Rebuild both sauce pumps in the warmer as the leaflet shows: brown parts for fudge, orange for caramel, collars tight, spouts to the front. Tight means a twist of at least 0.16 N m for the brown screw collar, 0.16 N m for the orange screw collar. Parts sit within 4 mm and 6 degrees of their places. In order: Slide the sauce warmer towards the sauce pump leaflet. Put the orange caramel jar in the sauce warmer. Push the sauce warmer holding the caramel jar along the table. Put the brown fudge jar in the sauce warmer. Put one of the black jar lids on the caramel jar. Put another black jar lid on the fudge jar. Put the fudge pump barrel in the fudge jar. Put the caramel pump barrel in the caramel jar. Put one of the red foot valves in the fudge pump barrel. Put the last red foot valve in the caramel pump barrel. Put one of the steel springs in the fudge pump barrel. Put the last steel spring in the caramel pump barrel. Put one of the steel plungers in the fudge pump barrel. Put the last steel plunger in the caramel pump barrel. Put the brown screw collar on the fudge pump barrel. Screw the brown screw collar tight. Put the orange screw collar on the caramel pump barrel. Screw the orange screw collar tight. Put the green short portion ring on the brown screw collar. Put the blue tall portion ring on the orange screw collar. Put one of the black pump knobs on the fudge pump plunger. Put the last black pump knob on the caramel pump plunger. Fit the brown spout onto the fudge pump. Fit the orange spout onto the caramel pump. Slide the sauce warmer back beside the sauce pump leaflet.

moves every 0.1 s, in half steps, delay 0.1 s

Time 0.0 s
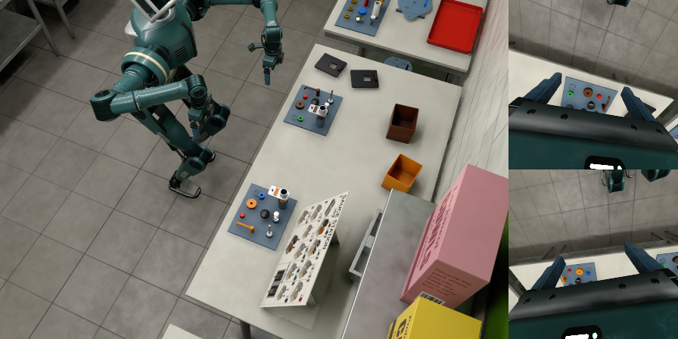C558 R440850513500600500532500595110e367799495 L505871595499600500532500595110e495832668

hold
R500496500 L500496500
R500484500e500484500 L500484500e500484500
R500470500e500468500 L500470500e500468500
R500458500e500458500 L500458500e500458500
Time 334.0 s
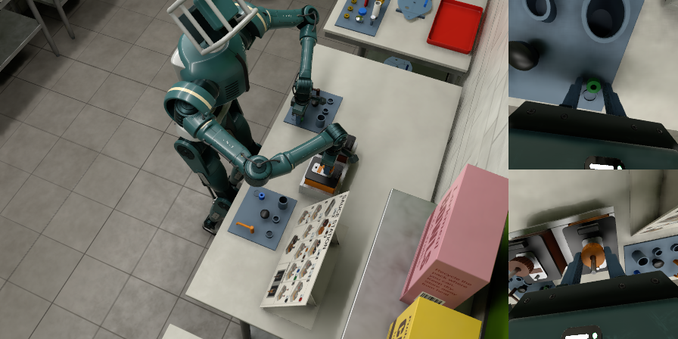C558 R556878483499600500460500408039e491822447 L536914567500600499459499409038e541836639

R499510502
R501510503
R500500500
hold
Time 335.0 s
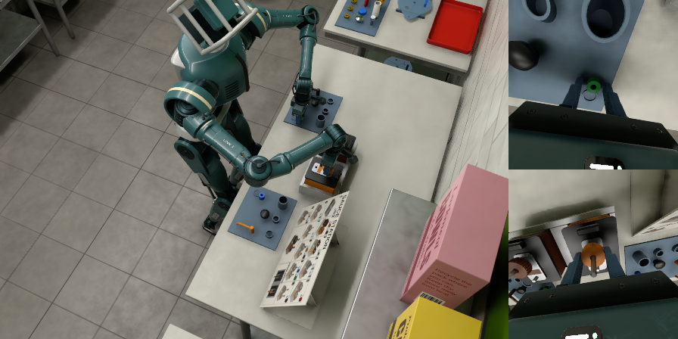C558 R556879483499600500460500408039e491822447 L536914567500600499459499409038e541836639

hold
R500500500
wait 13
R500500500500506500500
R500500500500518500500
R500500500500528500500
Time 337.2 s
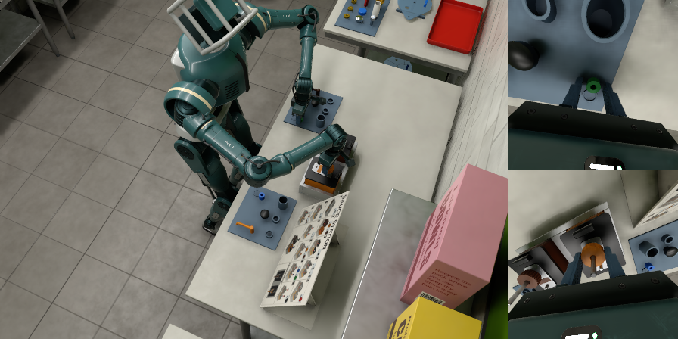C558 R556879483499600500438500422039e490823447 L536914567500600499459499409038e541836639

R500500500500530500500
R500500500500530500500
R500500500500530500500
R500500500500530500500
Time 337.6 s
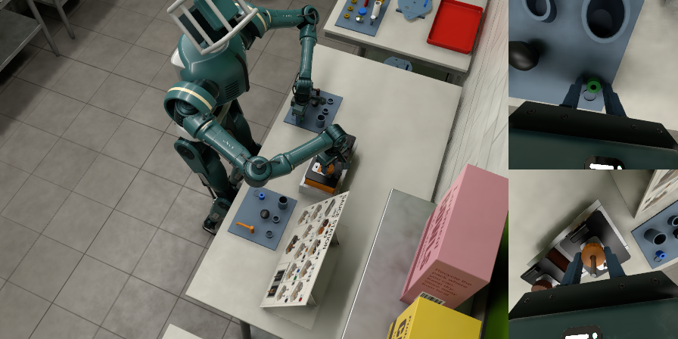C558 R556879483499600500421500438039e490823447 L536914567500600499459499409038e541836639

R500500500500530500500
R500500500500530500500
R500500500500530500500
R500500500500530500500
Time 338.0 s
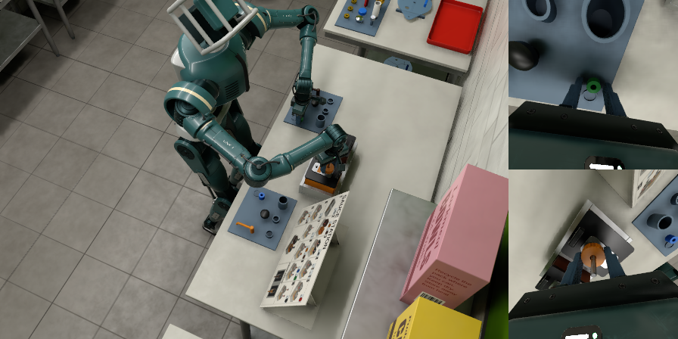C558 R556879483499600500409500458039e490824447 L536914567500600499459499409038e541836639

R500500500500530500500
R500500500500530500500
R500500500500530500500
R500500500500524500500
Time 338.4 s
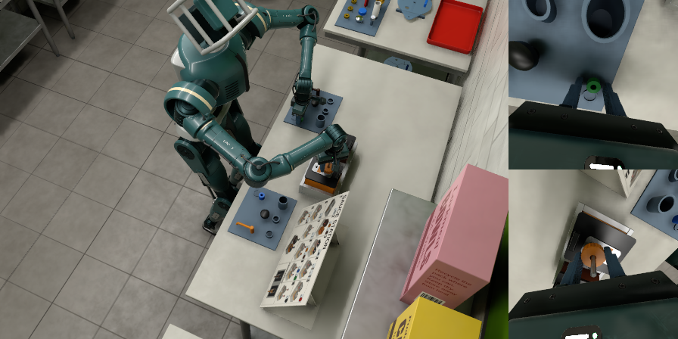C558 R556879483500600500402500480039e490824447 L536914567500600499459499409038e541836639

hold
hold
R500500500500504500500
R500500500500526500500
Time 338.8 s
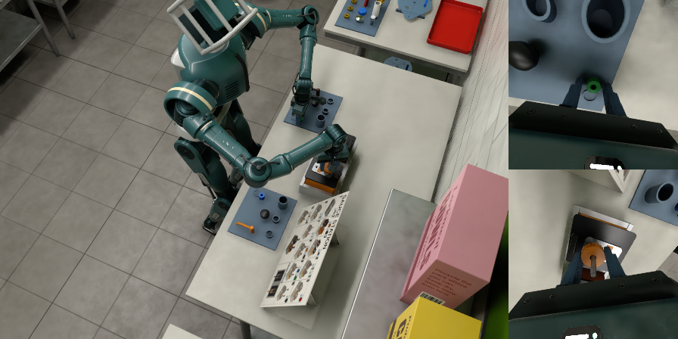C558 R556879483500600501401500488039e490824447 L536914567500600499459499409038e541836639

R500500500500550500500
R500500500500558500500
R500500500500560500500
R500500500500562500500
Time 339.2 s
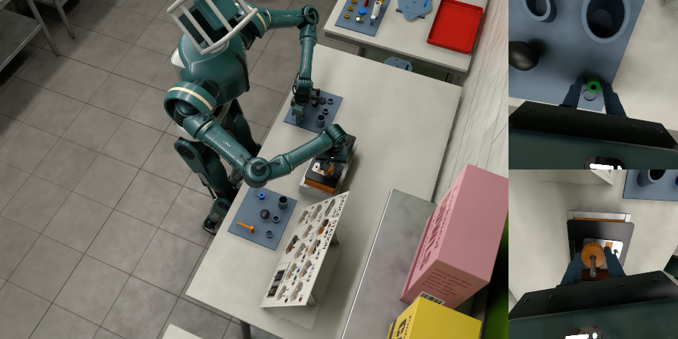C558 R556879483500600501403500524039e490826447 L536914567500600499459499409038e541836639

R498500499500556500500
R498500499500534500500
R500500500500512500500
hold
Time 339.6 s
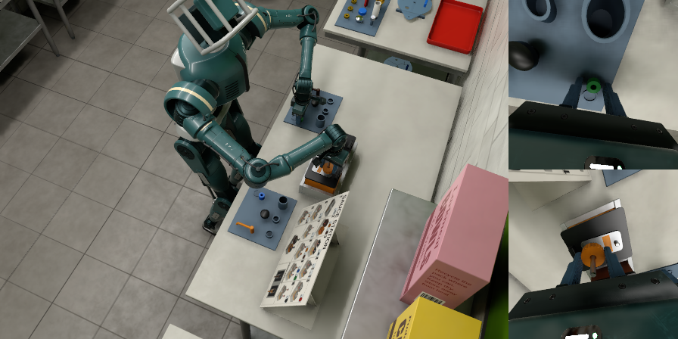C558 R556879483500600501416500554039e490826447 L536914567500600499459499409038e541836639

hold
R500500500500500500521
hold
hold
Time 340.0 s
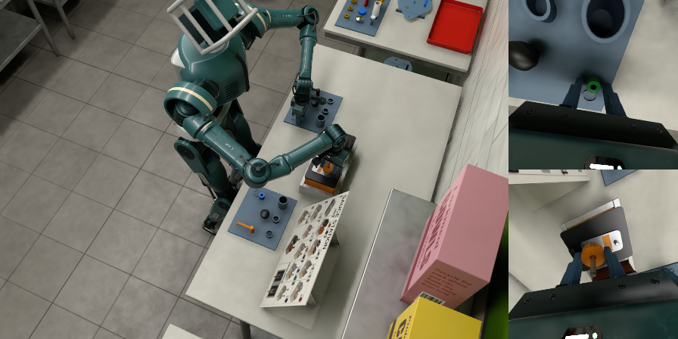C558 R556879483500600501416500555049e490826447 L536914567500600499459499409038e541836639

hold
hold
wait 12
R500500500500486500500
R500500500500462500500
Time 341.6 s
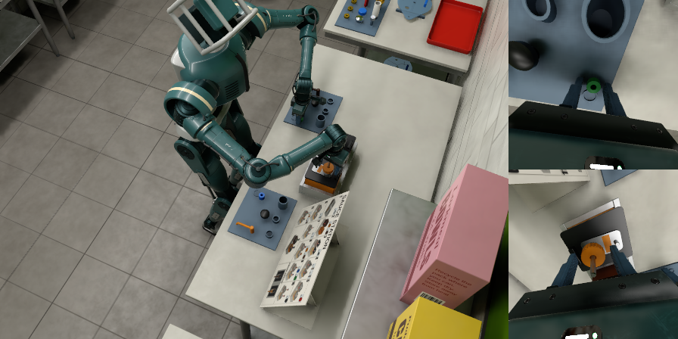C558 R556879483500600501416500554060e490826447 L536914567500600499459499409038e541836639

R500500500500444500500
R500500500500440500500
R500500500500440500500
R500500500500440500500
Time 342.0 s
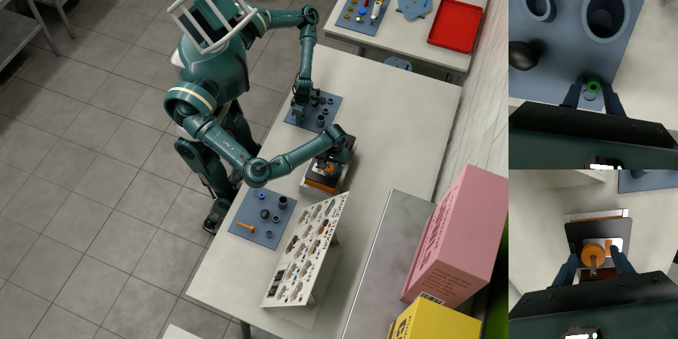C558 R556879483500600501401500515060e490825447 L536914567500600499459499409038e541836639

R500500500500440500500
R500500500500440500500
R500500500500438500500
R498500499500438500500
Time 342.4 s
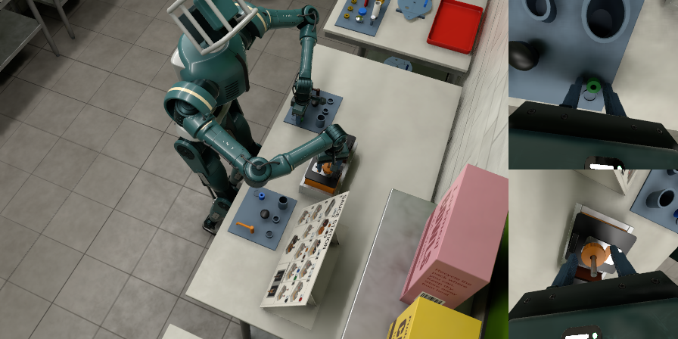C558 R556879483499600501403500475060e490824447 L536914567500600499459499409038e541836639

R498500499500440500500
R500500500500440500500
R502500501500440500500
R502500501500440500500
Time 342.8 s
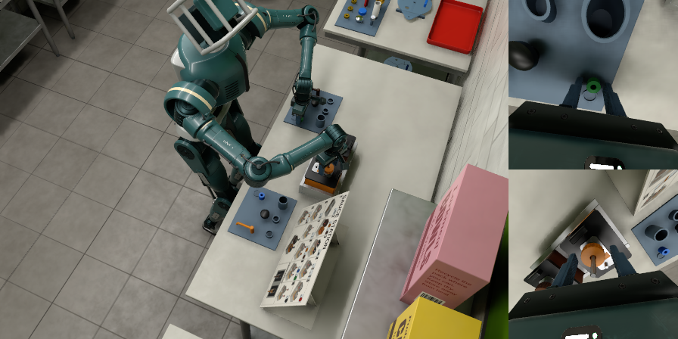C558 R556879483499600500429500430060e491823447 L536914567500600499459499409038e541836639

R500500500500440500500
R500500500500438500500
R500500500500440500500
R500500500500440500500
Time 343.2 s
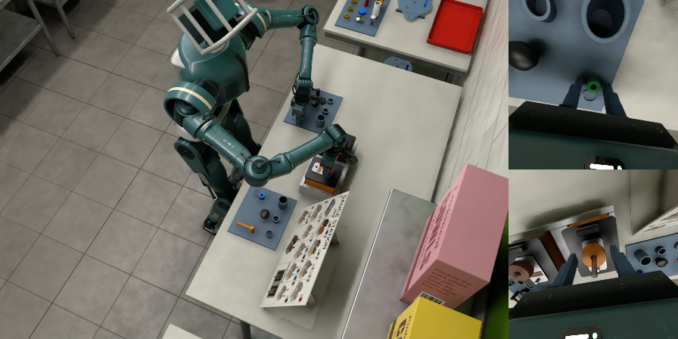C558 R556879483499600500468499405060e491822447 L536914567500600499459499409038e541836639

R500500500500440500500
R500500500500440500500
R500500500500438500500
R500500500500438500500
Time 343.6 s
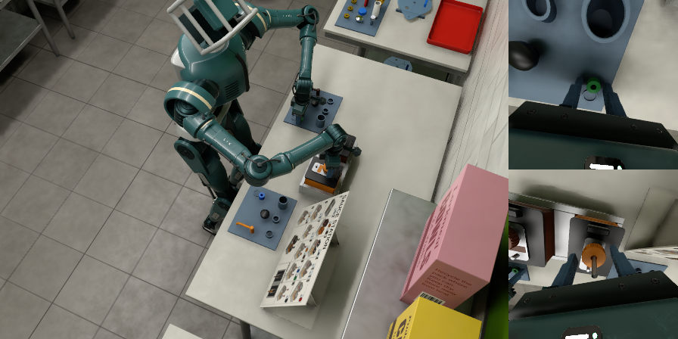C558 R556879483499600499514499401060e491821447 L536914567500600499459499409038e541836639

R500500500502440501500
R500500500502440501500
R501500498500440500500
R500500500500440500500
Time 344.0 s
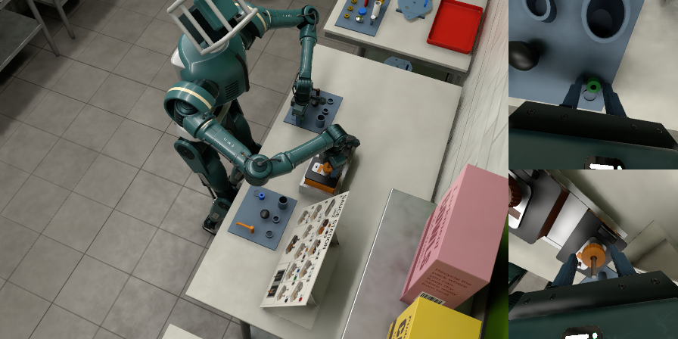C558 R556879483499600500557500418060e491820447 L536914567500600499459499409038e541836639

R500500500500440500500
R500500500500454500500
R498498499500478500500
hold
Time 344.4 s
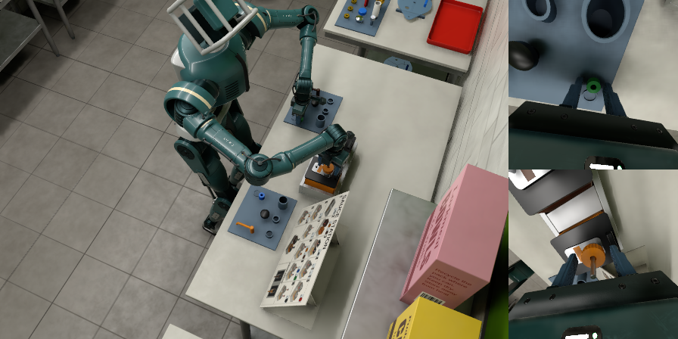C558 R556879483499600499583500445060e491820447 L536914567500600499459499409038e541836639

R500500500
hold
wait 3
R500500500500500500495
hold
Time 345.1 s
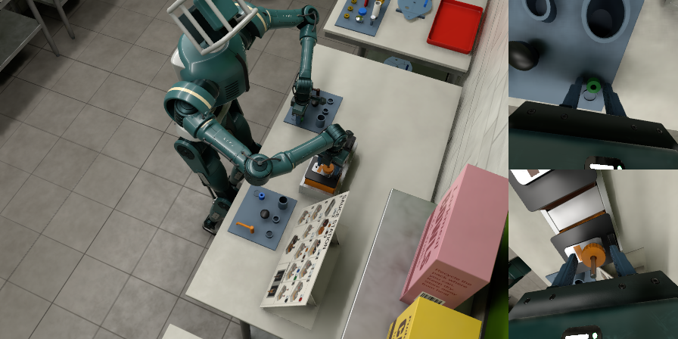C558 R556879483500600499584500445060e491820447 L536914567500600499459499409038e541836639

R500500500500500500495
hold
R500500500500500500495
hold
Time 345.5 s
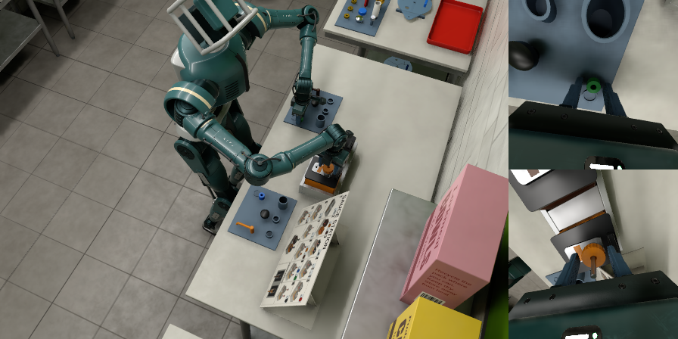C558 R556879483500600499584500445047e491820447 L536914567500600499459499409038e541836639

R500500500500500500495
hold
R500500500500500500495
hold
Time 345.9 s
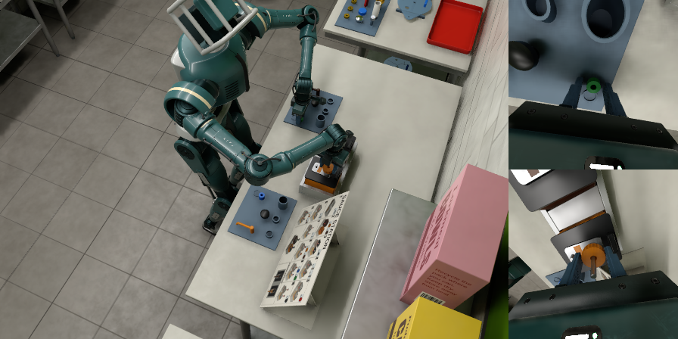C558 R556879483500600499584500445039e491820447 L536914567500600499459499409038e541836639

R500500500500500500495
hold
R500500500500500500495
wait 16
R500500500500518500500
R500500500500550500500
R500500500500570500500
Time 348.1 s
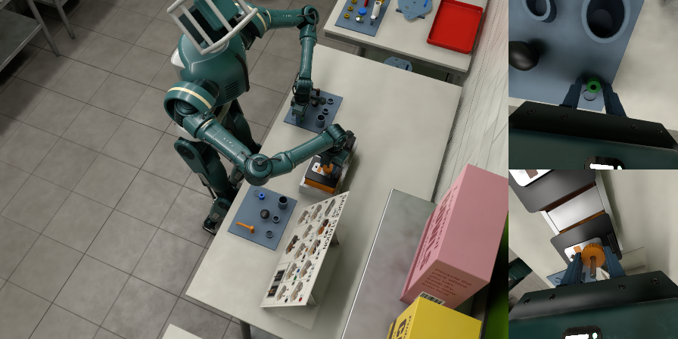C558 R556879483499600499577500436039e491820447 L536914567500600499459499409038e541836639

R500500500500576500500
R500500500500578500500
R500500500500580500500
R500500500500578500500
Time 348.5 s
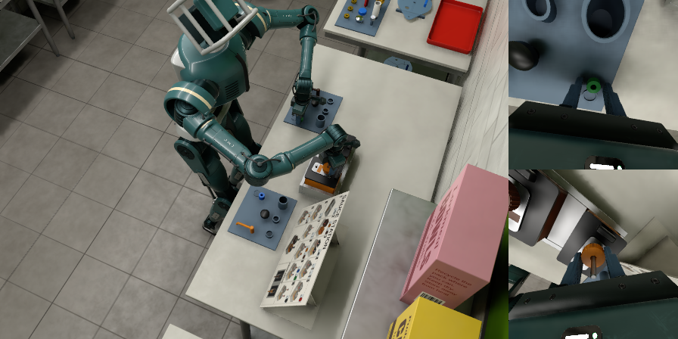C558 R556879483499600500529500404039e491821447 L536914567500600499459499409038e541836639

R500500500500578500500
R500500500500578500500
R500500500500578500500
R500500500500578500500
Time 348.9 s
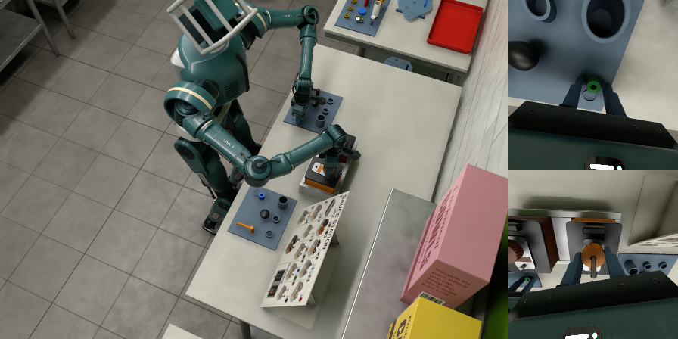C558 R556879483499600500471500404039e490822447 L536914567500600499459499409038e541836639

R500500500500578500500
R499500502500578500500
R499500502500578500500
R500500500500580500500
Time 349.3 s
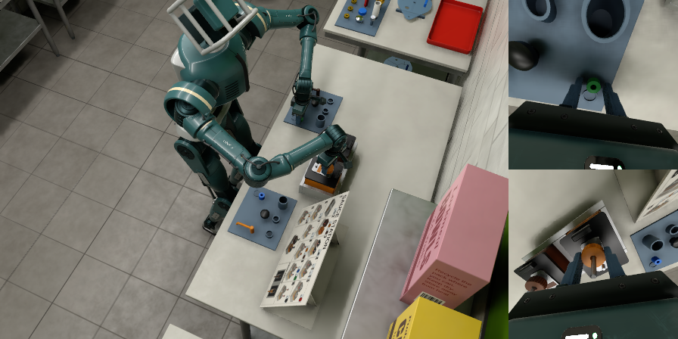C558 R556879483500600501422500438039e490824447 L536914567500600499459499409038e541836639

R500500500500578500500
R500500500500578500500
R500500500500578500500
R500500500500578500500
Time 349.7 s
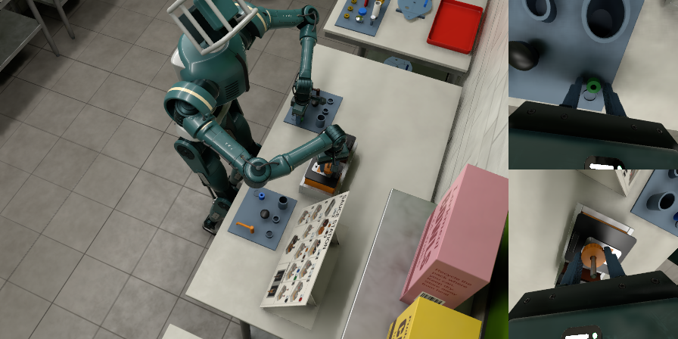C558 R556879483500600501400500492039e490825447 L536914567500600499459499409038e541836639

R499500502499580502500
R499500502500578500500
R500500500500560500500
R500500500502528501500
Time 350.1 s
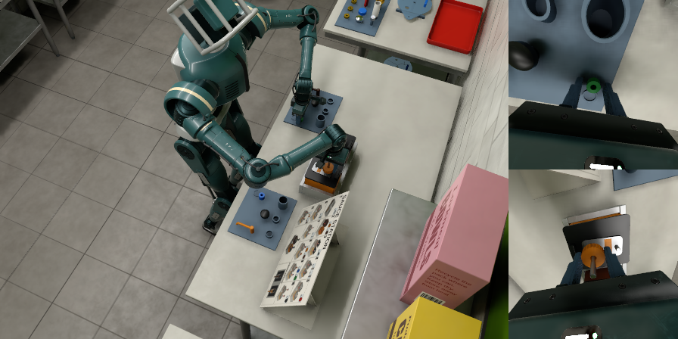C558 R556879483501600501413500549039e490827447 L536914567500600499459499409038e541836639

hold
R500500500500500500500
hold
R500500500500500500521
